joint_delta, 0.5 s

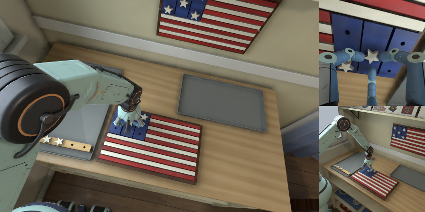R joints 24 42 100 3 34 -94, 468 -214 883, 0 0 -100, 38 93 0, 32, tips 0 -24 133, 21 12 133, -21 12 132. Torso joints 319. Base. Camera 160 -308 1647, 47 -3 -88, 14 -99 10

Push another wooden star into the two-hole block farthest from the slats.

R493482519499499500501t500500500i500500500m500500500 B500500500
